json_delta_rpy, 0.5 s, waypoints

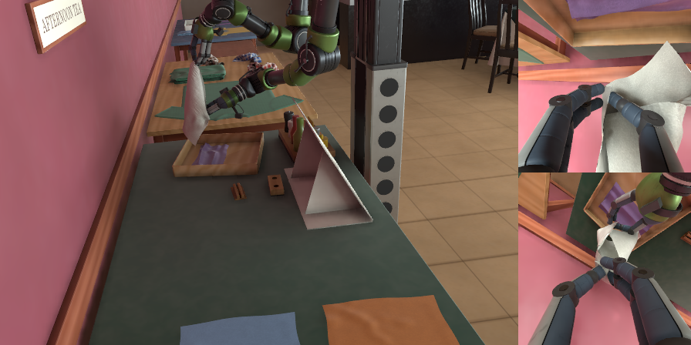R 504 -120 380, 32 -9 -94, -56 79 -26, 0, tips 0 -4 145, 12 2 146, -12 3 148. L 496 -142 183, 80 -38 -47, 43 90 0, 3, tips 0 11 145, 12 -9 147, -12 -9 147. Base. Camera 460 1632 743, -8 -90 -42, -99 12 -7

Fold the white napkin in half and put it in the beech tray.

{"right": {"position": {"x": 0.1, "y": -0.1, "z": 0.0}, "thumb": {"thumb_x": 0.0, "thumb_y": 19.7, "thumb_z": -11.3}, "index": {"index_x": 0.0, "index_y": -15.0, "index_z": -7.6}, "middle": {"middle_x": 0.0, "middle_y": -18.4, "middle_z": -9.6}}, "left": {"position": {"x": 0.0, "y": -0.1, "z": 0.0}, "grip": 0.00, "thumb": {"thumb_x": 0.0, "thumb_y": -7.5, "thumb_z": 0.2}, "index": {"index_x": 0.0, "index_y": 7.7, "index_z": 0.1}, "middle": {"middle_x": 0.0, "middle_y": 7.7, "middle_z": 0.1}}, "base": {"forward": 0.0, "left": 0.2, "turn_left": 0.0}}
